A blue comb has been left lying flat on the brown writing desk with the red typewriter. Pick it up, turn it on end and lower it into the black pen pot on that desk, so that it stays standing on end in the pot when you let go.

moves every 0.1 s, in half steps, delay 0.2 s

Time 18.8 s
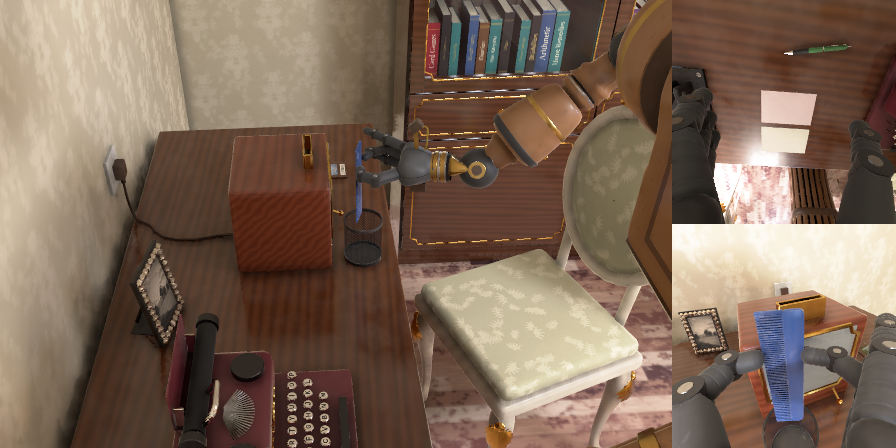C537 R507696555403510524524500597032t500473629i523589640m500523631r477588641e628633540 L459699334500600500495500600126t500576645i523426647m500426647r477426647e545650338

R487556500500488494500
R489550500500490496500m500493497
R490544502499490496500
R492532501499492496500
R496522500
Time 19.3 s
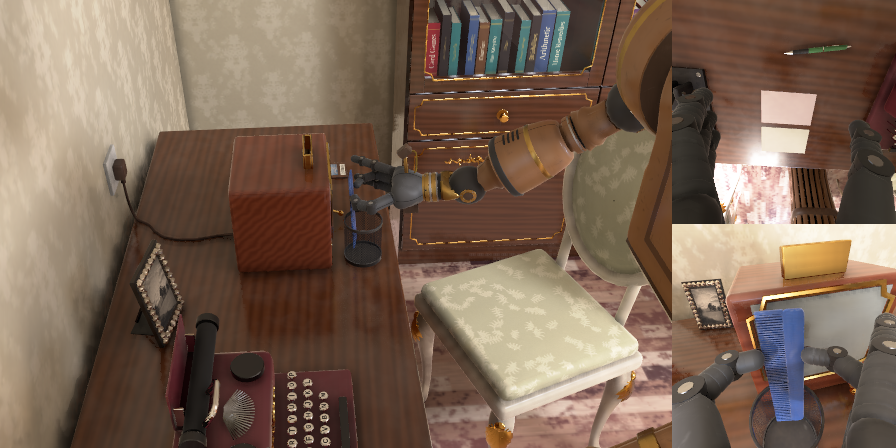C537 R504712555402514513513500599032t500473629i523589640m500523631r477589640e626651529 L459699334500600500495500600126t500576645i523426647m500426647r477426647e545650338

R497510499499498498500
hold
hold
hold
Rt500504498m500495498
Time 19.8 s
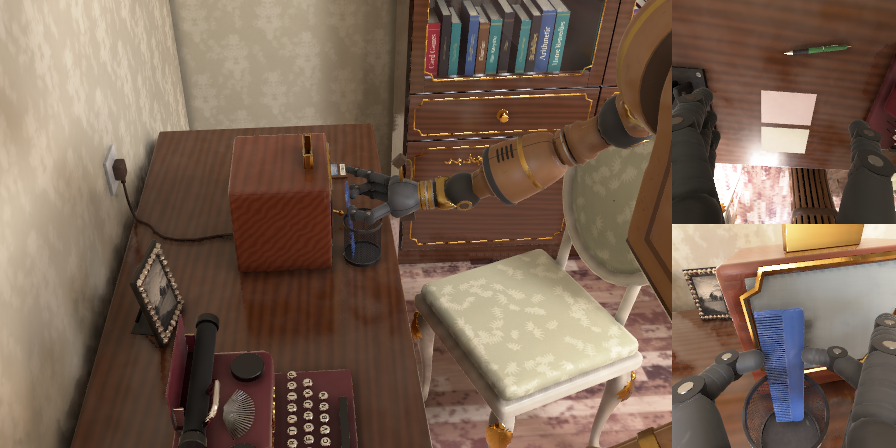C537 R502718555402516509509500600032t500473629i523589640m500523631r477589640e623655526 L459699334500600500495500600126t500576645i523426647m500426647r477426647e545650338

Rt500501499m500498499
Rt500499500m500501500
Rt500497500m500502500
Rt500496500m500504500
Rt500492501i500505497m500509500r500505497
Rt500494500i500509493r500506496
Rt500496500r500511491
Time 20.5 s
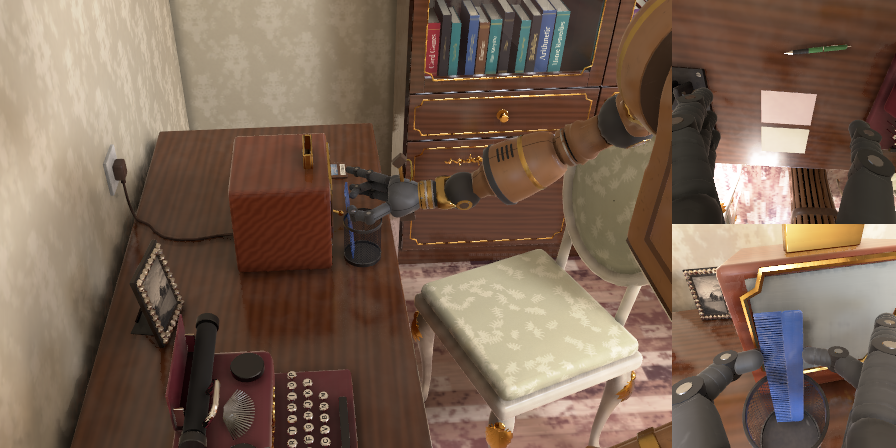C537 R502718555402516509509500600036t500471629i523589640m500525631r477589640e623655526 L459699334500600500495500600126t500576645i523426647m500426647r477426647e545649338

R504500499r500509493
R525498497r500509493
R550494496
R573486494
R586476491r500502498
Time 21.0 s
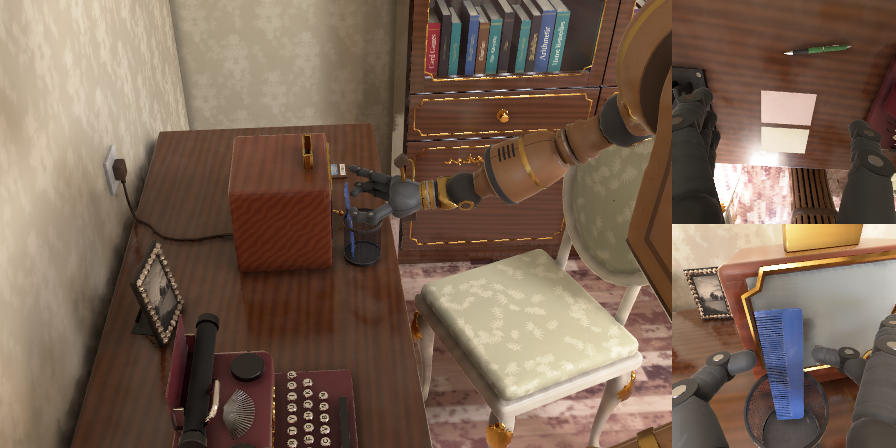C537 R504718555402516509509500600049t500466629i523594637m500532631r477600632e624654526 L459699334500600500495500600126t500576645i523426647m500426647r477426647e545650338

R586468491i500503497
R574466491
R543476495i500510491r500503497
hold
R500498500i500511491
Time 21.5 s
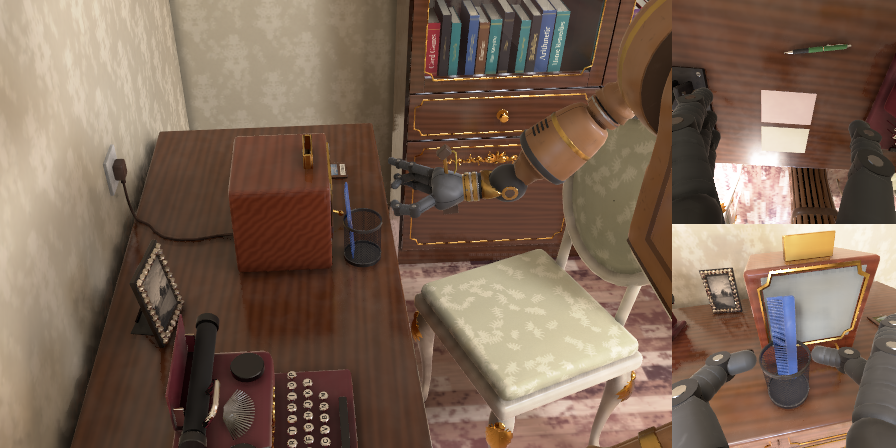C537 R526712553402517509509500600049t500466629i523593637m500532631r477600631e636635536 L460699334500600500495500600126t500576645i523426647m500426647r477426647e544649338

hold
Ri500504496
hold
hold
R502498499i500502498
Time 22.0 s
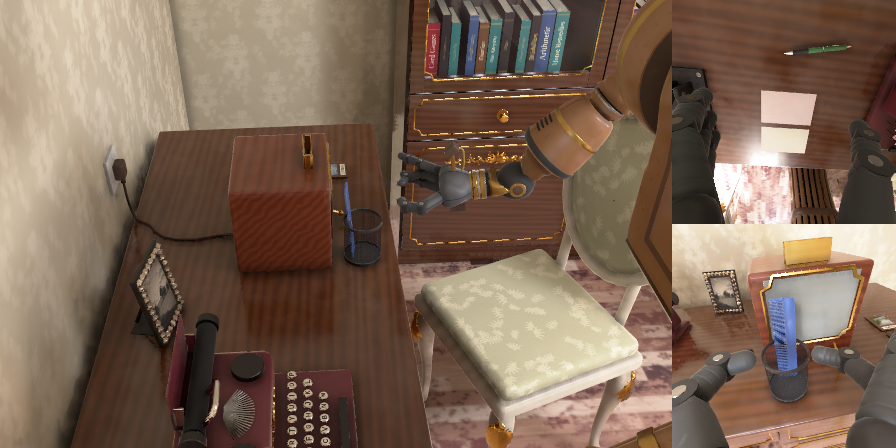C537 R527711553402516509509500600049t500466629i523602630m500532631r477601631e636633537 L459699334500600500495500600126t500576645i523426647m500426647r477426647e544649338

Ri500502498
R500498500
hold
hold
Ri500502498
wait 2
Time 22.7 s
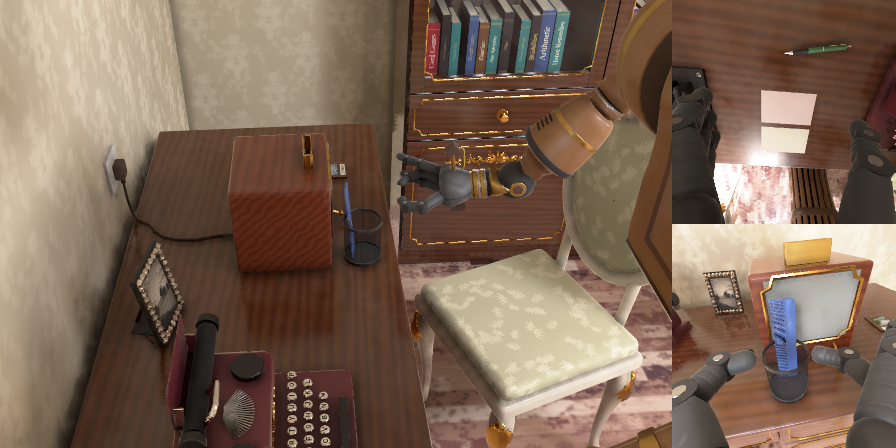C537 R528710553402516509509500600049t500466629i523597634m500532631r477601631e636633538 L459699334500600500495500600126t500576645i523426647m500426647r477426647e545650338

Ri500503498
hold
Ri500504497
Ri500505496
hold
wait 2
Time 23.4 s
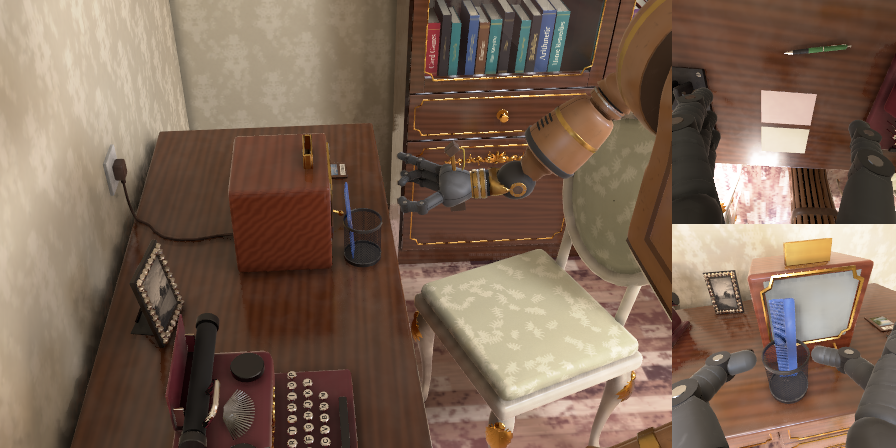C537 R528710553402516509509500600049t500466629i523600631m500532631r477601631e636633538 L459699334500600500495500600126t500576645i523426647m500426647r477426647e545650338

hold
hold
hold
hold
hold
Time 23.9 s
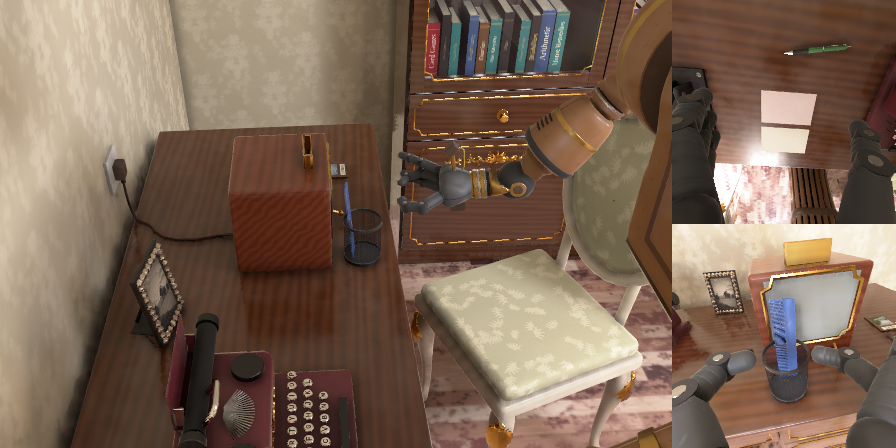C537 R528710553402516509509500600049t500466629i523602629m500532631r477601631e636633538 L459699334500600500495500600126t500576645i523426647m500426647r477426647e545650338

done
